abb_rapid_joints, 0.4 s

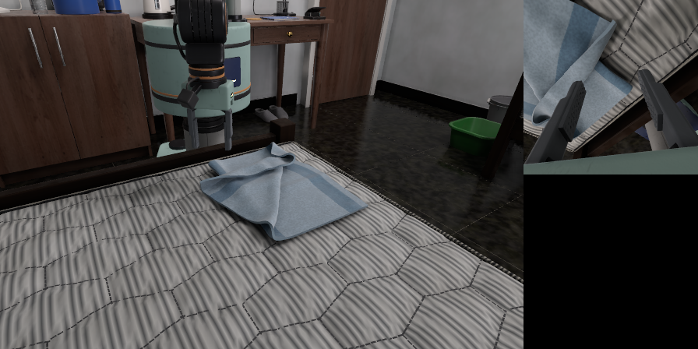R joints 19 54 -3 104 7 22 12, 525 -190 640, 1 0 -100, -62 -79 0, 56. Torso joints 29. Camera 1078 -413 914, -74 46 -50, 52 86 2
MoveAbsJ [18.8,53.9,-2.9,104.0,6.6,21.9,11.6], vmax, fine, tool0;
g_MoveTo 56.3;
Set_torso [29.4];

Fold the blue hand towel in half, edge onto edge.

MoveAbsJ [17.6,55.0,-4.6,102.7,10.2,22.4,17.3], vmax, fine, tool0;
g_MoveTo 53.3;
